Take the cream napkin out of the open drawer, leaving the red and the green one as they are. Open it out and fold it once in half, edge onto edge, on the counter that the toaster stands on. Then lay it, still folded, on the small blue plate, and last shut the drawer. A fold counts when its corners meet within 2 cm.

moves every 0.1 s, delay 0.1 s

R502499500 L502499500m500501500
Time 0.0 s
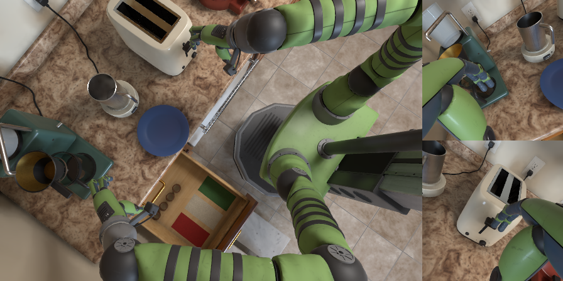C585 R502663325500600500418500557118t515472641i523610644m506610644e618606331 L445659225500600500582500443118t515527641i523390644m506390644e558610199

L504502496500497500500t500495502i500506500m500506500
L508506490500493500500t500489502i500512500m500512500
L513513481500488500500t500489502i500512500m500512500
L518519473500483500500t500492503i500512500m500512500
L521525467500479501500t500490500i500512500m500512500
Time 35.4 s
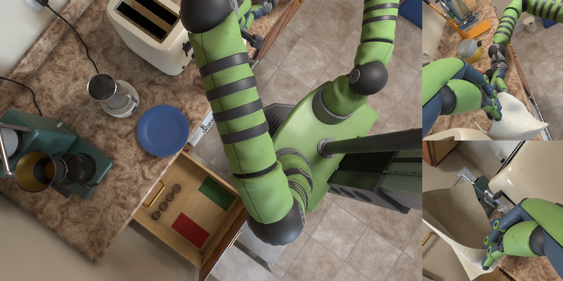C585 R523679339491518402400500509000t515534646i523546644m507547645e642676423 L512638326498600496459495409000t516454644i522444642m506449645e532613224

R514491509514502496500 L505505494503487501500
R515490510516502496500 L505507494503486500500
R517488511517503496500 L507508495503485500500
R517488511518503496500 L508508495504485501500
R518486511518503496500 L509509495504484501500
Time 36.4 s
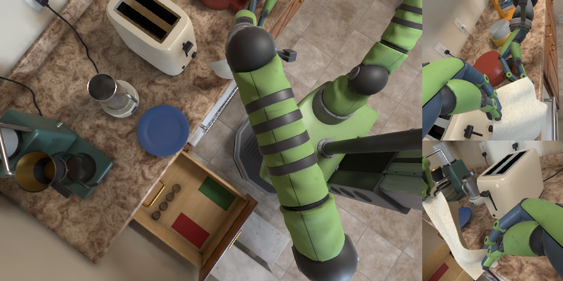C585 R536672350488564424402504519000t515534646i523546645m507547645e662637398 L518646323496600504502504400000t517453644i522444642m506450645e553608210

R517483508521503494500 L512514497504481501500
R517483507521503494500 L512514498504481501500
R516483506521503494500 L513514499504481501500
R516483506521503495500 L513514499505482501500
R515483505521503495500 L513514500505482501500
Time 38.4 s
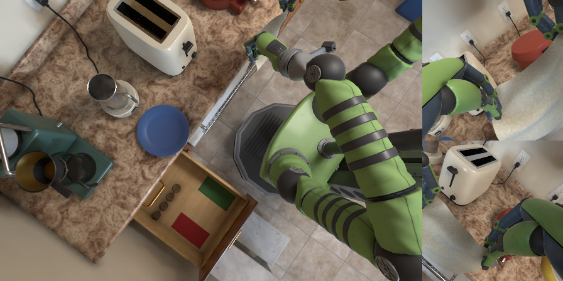C585 R554655361500600500406500535000t515534646i523547645m507547645e671618369 L533664325485598515569521431000t517452644i523443642m506451644e591607209

hold
hold
hold
hold
hold
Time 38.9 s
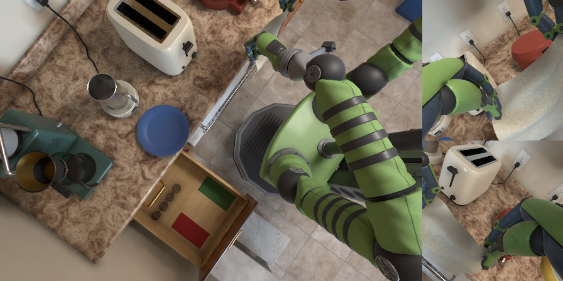C585 R554655361500600500406500535000t515534646i523547645m507547645e671618369 L533664325485598515569521431000t517452644i523443642m506451644e591607209

hold
hold
hold
hold
hold
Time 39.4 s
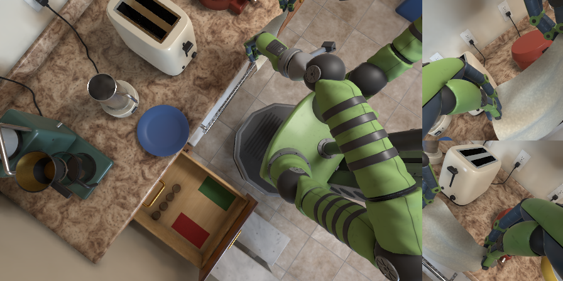C585 R554655361500600500406500535000t515534646i523547645m507547645e671618369 L533664325485598515569521431000t517452644i523443642m506451644e591607209

hold
R500508499e500502504 L499509498499500499500
R499518498e501503505 L498521498497501498500
R499534498 L496538499495503496500
R498544499500499500500 L494549499494505495500
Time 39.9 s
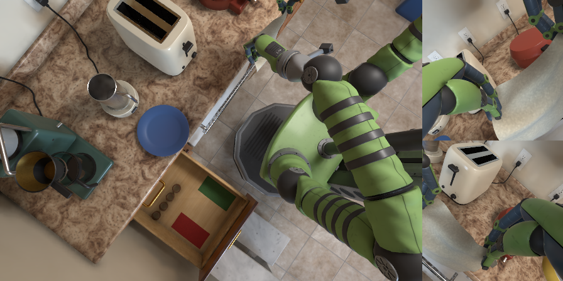C585 R554658360500600500406500535000t515534646i523547645m507547645e671618370 L533668325486598514569519430000t517452644i523443642m506451644e590607209

R497549500 L493553499495505495500
R494548502500498500500 L492550500496504496500
R488544507500496501500 L488542504497503497500
R481539513500495502500 L482536509497503498500
R475534518500494503500 L477528513e483496531
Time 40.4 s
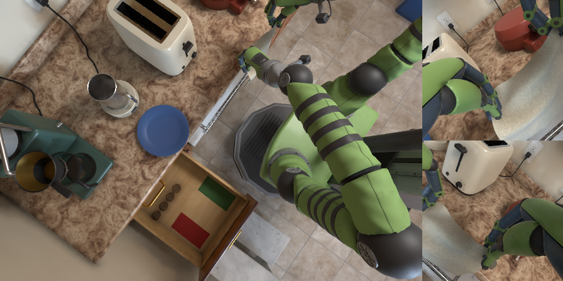C585 R551677362500600501405499533000t515534646i524547645m507547644e671618369 L530688326493599508565511425000t517452644i523443642m506451644e581605215

R470529521500493503500 L473523515499502499500e489497535
R468527522500492504500 L472519517500502500500e495498538
R465527524501492504500 L470518519e493499539
R465527524501492505500 L469517520501503501500e488500537
R466525525501492505500 L469514519502503502500e484501532
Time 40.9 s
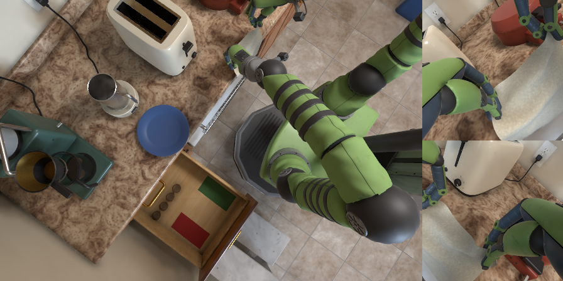C585 R537690370495600501403495523000t515534646i523547645m507547644e659612363 L519698333494600507563509423000t517452644i522443642m506451644e576604229

R467523524501493506500 L471512518503503502500
R470522523501493505500 L474510516504502502500
R473522522502494505500 L476510515503501502500
R478522519501495505500 L479510513503501502500
R481520516501495505500 L482510512
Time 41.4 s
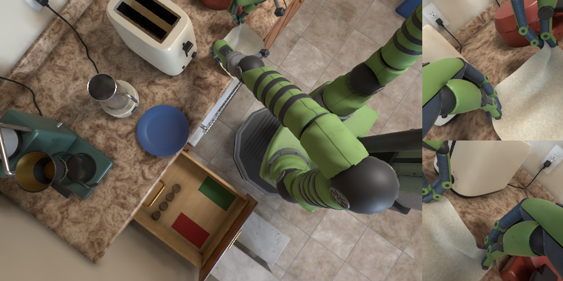C585 R524700379489599501401489512000t515534646i523547645m507547644e639607353 L507703341492599510560513421000t517452644i522443642m506451644e569604241

R486519512500496504500 L486511510
R488517509501496503500 L488511508
R492514506 L491509506500500500500
R496510504 L494506503
R499505502500499501500m499493497 L498503501
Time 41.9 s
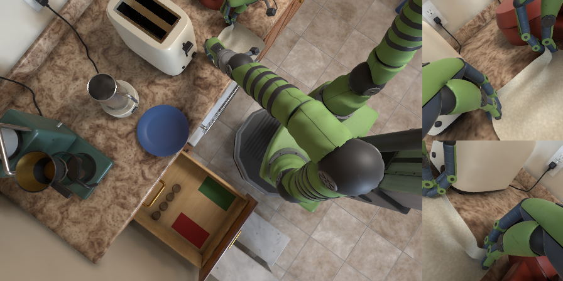C585 R518708384485599501401485507000t515534646i523547645m507547644e630609358 L502708345492599511560514421000t517452644i522443642m506451644e564606249

R500502500
L500501499
hold
Li499507498
hold
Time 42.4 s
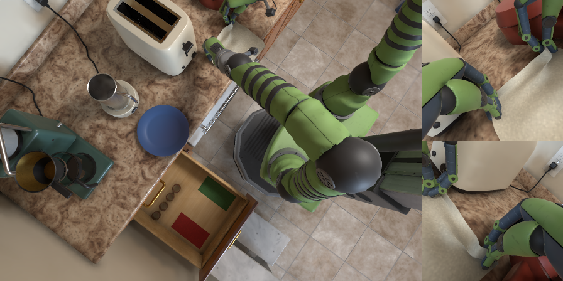C585 R517709384485599501401485506000t515534646i523547645m506546644e630610360 L501709345492599511560514421000t517452644i522443642m506451644e563606250

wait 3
Rt501513499i498492495m499496497 Lt499492499i499505498m500505497
Rt500498501i500504498m500507499 L501500498499500500500t498510503i500498500m501494499
R502500500500500499500t500483501i500518499m500518500 L501499498499500499500t498528503i500490501m501485499
R503500500t500477500i500520499m500515499 L502499497498500499500t498531502i500488501m500486498
R504500499500500498500t499475499i499519500m500516500 L502498497498500498500t498534499i500489501m500483500
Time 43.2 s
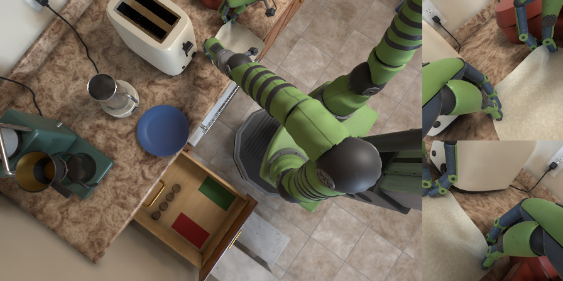C585 R517709384485599501401485506002t515534646i524550644m506550643e630610360 L501709345492599511560514421000t518454645i523441642m506448644e563606249

R504500499500501497500t499480498i499509500 L502499496t499524498i500496501m500491501
R505500499500501496500t499485498i500503500 L502498495498500498500t498519497
R505499499500500496500 L502498495498500498500t499511498
R505498499500500497500t499494499i500499500 L503497495497500498500t499506499
R505496499500500497500t499498499 L503496496497500498500t499497500
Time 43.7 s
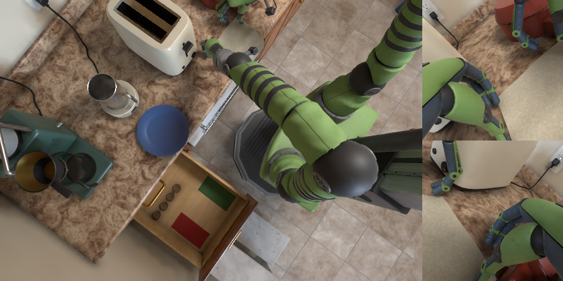C585 R519708384489599501401489507050t515505646i523571643m506570643e629609358 L502708343495600508560509421051t515496645i523430644m506429644e561606248

R505493499499501496500t499503500 L503493495497499498500t500492501
R506490499499502495500t500506500 L502490494497498498500t500492501
R507487499499503495500t500505500 L503487493497497498500
R507484498500505495500t500503500 L504485493497497498500
R509483495500507496500 L507483493497496498500
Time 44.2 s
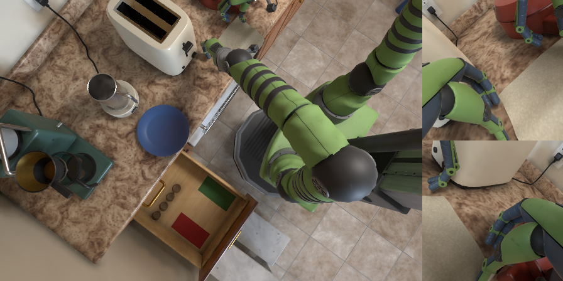C585 R521706384494600500400494508046t515509646i523570643m506570643e629608355 L503706341497600504561505421046t515490646i523430644m506429644e561606245

R512482490500509496500 L508483494497495498500
R516482485500512496500e521496489 L511482494498494498500
R519481480499515496500e528497494 L514481494498493498500
R521482476499518497500e533499500 L516481494498492499500
R522482474499520498500 L517481495498491499500
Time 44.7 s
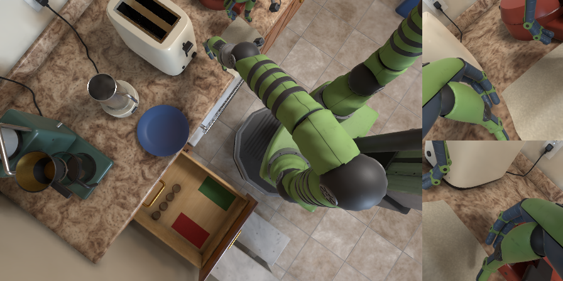C585 R527699380501600499402501522043t515512646i523570643m506570643e636607351 L507699338501600500567499426045t515490646i523430644m506429644e565605242

R521484475500519498500 L515483496498492499500
R518486479500517499500 L513486496499493499500e509499494
R513490485500512499500 L509490497499495499500
hold
R503497496 L503497499
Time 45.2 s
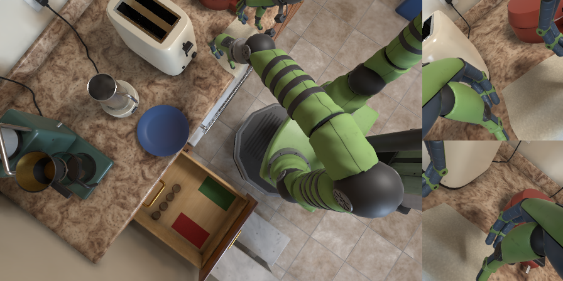C585 R535692371502600498411503546043t515512646i523570643m506570643e649608354 L513692337502600498575497434045t515490646i523430644m506429644e570604239

hold
hold
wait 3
L501499500
hold
hold
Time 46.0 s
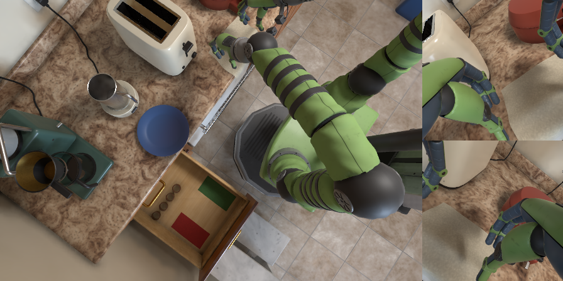C585 R536692370503600498412504547043t515512646i523570643m506570643e649608355 L513692337503600497576496435045t515490646i523430644m506429644e570604239

hold
R500508502500499499500 L501508505500502500500
R499517505499497498500 L502517510499504499500
R499527509499494497500 L502527516497506498500
R498532511498492496500 L502531519497507497500
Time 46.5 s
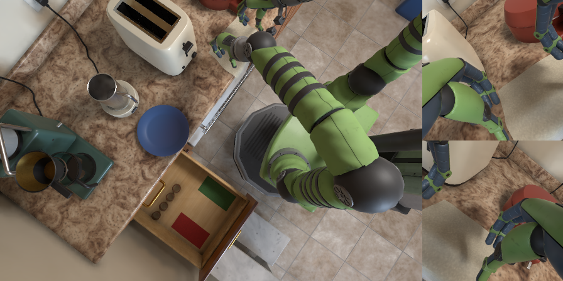C585 R536695371504600497411505546043t515512646i523570643m506570643e648607353 L514695339503600497574495433045t515490646i523430644m506429644e570604242

R498533511498492496500 L502533520497507497500
R498531510498494497500 L503532518498507497500e493507532
R499525506499496498500 L502526512e498506526
R501518503 L502519506e502504518
R501510500 L501510501500501499500e502503509
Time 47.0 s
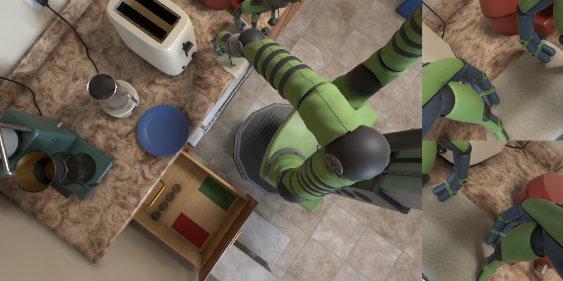C585 R535708375510599496408511537043t515512646i523570643m506570643e637606349 L514708346507599492567489427045t515490646i523430644m506429644e568607255

hold
Ri500501501 L501503498i501499500
Rm500501501 Lm500499500
Ri500502501m500502501
Ri500503501
R500502499 L499502499i500498501
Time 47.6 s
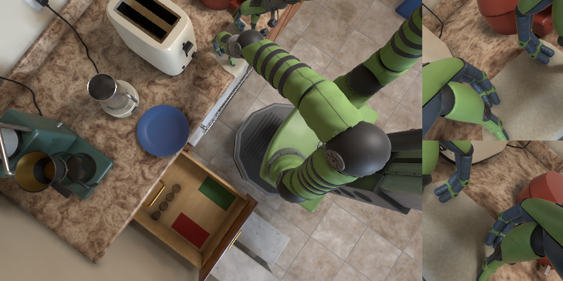C585 R535709375509600496407510537042t515512646i523569643m506569643e635606349 L514709347507599493567490426044t515489646i523431643m506430643e568608257

R497502500i501504502 L497502500
R492502502m500503501 L493502501
R488502503 L489502502i500496501
R486502504i501505502 L486502503m500498501e496503511
R485503505i501506502m500502501 L486502504e498503512
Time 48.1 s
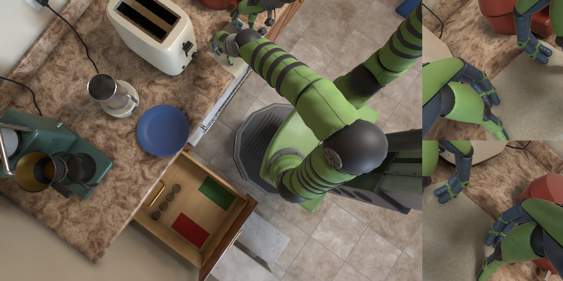C585 R532709376509600496407510537042t515512646i523568643m506570643e633606348 L513709348507599492567490426043t515489646i523432643m506430643e567608258

R486503505 L486502504i501495502e498504513
R486503505i500507501m500502501 L486502503e497504511
R488503503 L488503502m500498501e498504510
R491502502i500508501 L491502501m500498501e500503508
R496499501i501507502 L495499500i500495502
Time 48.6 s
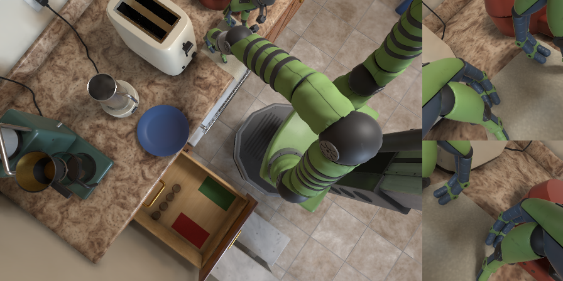C585 R526709378509600496407510537043t515512646i523569643m506571643e626607347 L507709350507599493567490426044t515489646i523431644m506430644e566609262

R499495501 L498495499
R501487499m500501501 L500487498i500495501
R503478498500501500500m500499500 L502478497500499501500m500500499
R511470495501505502500i500498499 L508470491502495502500i500501499m500501499
R520467492502509504500i500495499m500498499 L514467486503491504500i500503499
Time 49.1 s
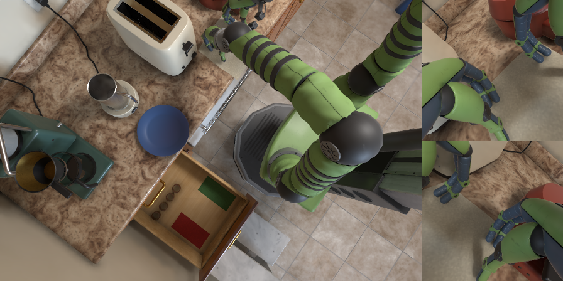C585 R525705379509599496408510537047t515512646i524576645m506572645e626607347 L505705349507599492567489427047t515489646i523426645m506428644e567609262

R524471490503511505500 L517471482504489504500i500503499m500501500
R522478491503510505500e542501512 L516477484504490504500i500502499
R514488495502507503500 L510487489502493503500
Ri499499499 L505494494501496501500
hold
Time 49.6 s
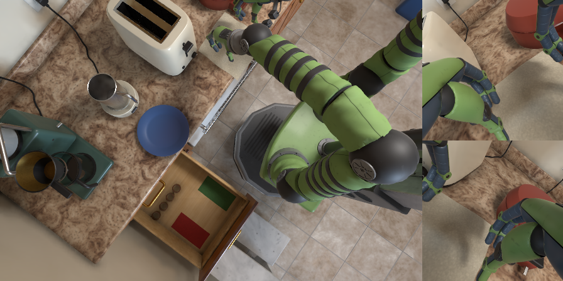C585 R533695376503600498413503549044t515512646i524571644m506570644e643606350 L511695344503600498577497436045t515489646i523429643m506430644e579607254

hold
R501499498
hold
hold
R496510499499500500500 L497511500
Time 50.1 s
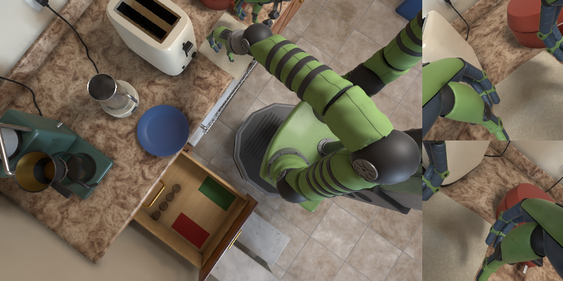C585 R533695376503600498413503549044t515512646i523570643m506570644e643606351 L511695344503600498577496436045t515489646i523429643m506430644e580607254

R492521499498501501500 L494522501501499499500
R488533499 L491534501502499498500
R487536500498502501500 L490537501502498498500
R491532499 L493532500
R495524499499501501500 L496524500501499499500
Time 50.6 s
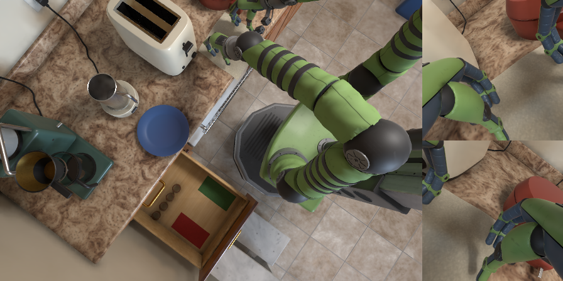C585 R529705376502600496414504551044t515512646i523570643m506570644e635606346 L508706345505600499578496437045t515489646i523429643m506430644e577608258

R499513499 L500513499
hold
Rm500501501
Ri501501501 L501503499i500500501
Rm500502501 Lt501499500
Rt501500500 Lm500499501
Rt501503500i500498500m500499501 Lt501497500i500503500m500502500
Rt500505500i500496500m500496500 Lt500495500i500505500m500505500
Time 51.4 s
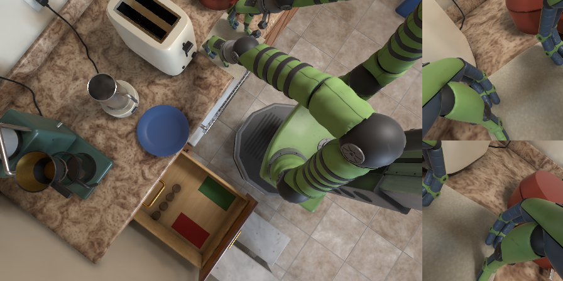C585 R528709376501600495414503551043t515511646i523569644m506569643e630606344 L507710345505600501578496438044t515490646i523430644m506430643e576609261

R501503499499500499500i500496500 L501504499t500495500i500505500
Rt500505500i500496500m500496500 L501504499499500499500t500495500i500505500m500504500
Rt500505500i500496500m500496500 Lt500495500i500505500m500504500
R501503499500500499500t501505500i500496500 L500504499499500499500t500495500i500505500m500504500
R501503499500500498500t500505500i500496501m500496501 Lt500495500i500504500m500504500
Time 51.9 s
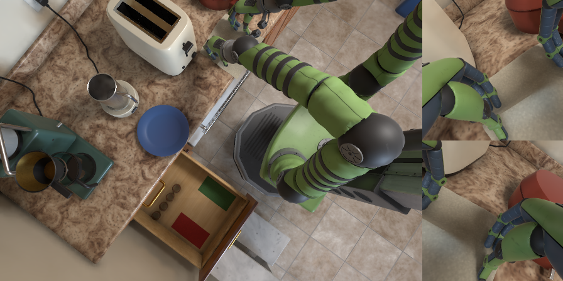C585 R528710376502600494414505551032t515516646i523563643m506563643e630606345 L508710345506600500578495438032t515484646i523438643m506437643e575609261

Rt500505500i500496501m500496501 L500504499499500499500t500495500i500504500m500504500
R501503500499500498500t500505500i500496500m500496500 Lt500499500i500504500m500504500
Rt500505500i500495500m500495500 Li500504500m500504500
Rt500505500i500495500m500495500 L500503499499500500500i500504501m500504501
Rt500505500 Li500504501m500504501
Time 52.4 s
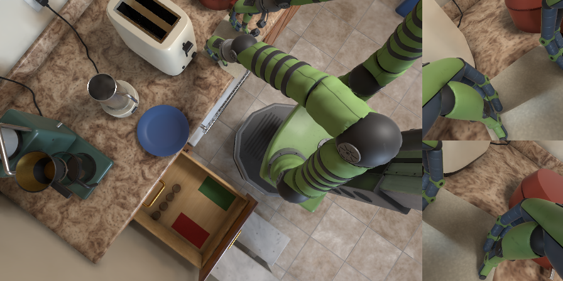C585 R528709376504600493414507551020t515521647i523556643m506557643e629606345 L508710345508600499578493438024t515483646i523445643m506444643e574609262

R501503499t500505500i500496501m500496501 Li500505500m500504500
Rt500505500i500496501m500496501 Li500505500m500505500
Rt500505500i500495500m500495500 Li500505500m500505500
R502502499t500505500i500494500m500495500 L501502498i500505500m500504500
R502501499t500505500i500494500m500495500 L501501498i500505500m500505500
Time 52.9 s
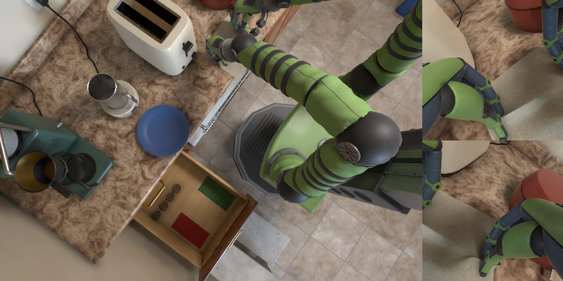C585 R528709376504600493414507551010t515524646i523549644m506549644e629606345 L507710345508600498578493438016t515483646i523453644m506452643e574609262

Rt500505500i500494500m500495500 Li500505500m500505500
R502501499500500499500t500505500i500494499m500495500 Li500505500m500505500
Rt500505500m500495500 Lt500497500i499502499m500500499
Lt500489501i498505497m500501499
Rt500503500i499498499m500499499 Lt501482501i497508496m500503498
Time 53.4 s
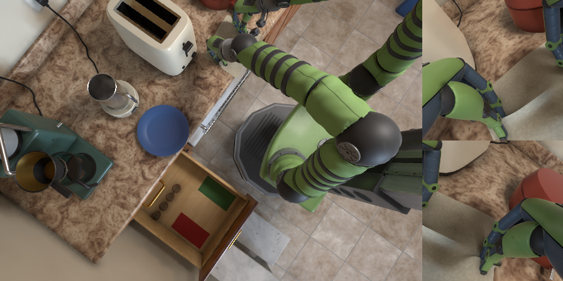C585 R528709376504600493414508551001t515527646i524542644m506543644e629606345 L508710345508600498578493438009t515482647i523459643m506457643e574609262

Rt500510500i498494497m500497498 Lt501481500i497508496m500505498
Rt500517499i497491495m499495497 L501502499500500500500i497508496
Rt500519499i497490495m499494497 Lt501483499
Lt501483500i498509496m499505498
hold
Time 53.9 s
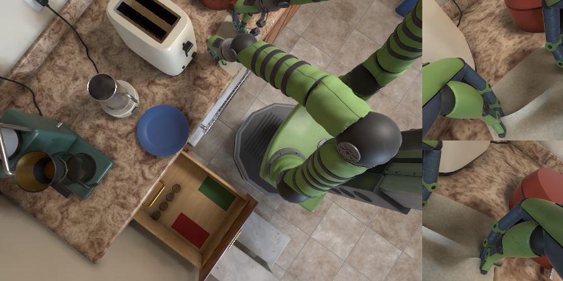C585 R528709376505600493414508551000t515528646i524541643m506543644e629606345 L508710345508600498578492438003t515477647i522460643m507458643e574609262

Lt501483500
Rt501519499
Lm500505498
R501500500501499501500t501516499i497493496m500496497
R501499499502499502500t500503501i500507500m501509500 Lt501482500
R501498499502499503500t500487500i501524501m500518500
R502497499t500480499i500525500m500522500
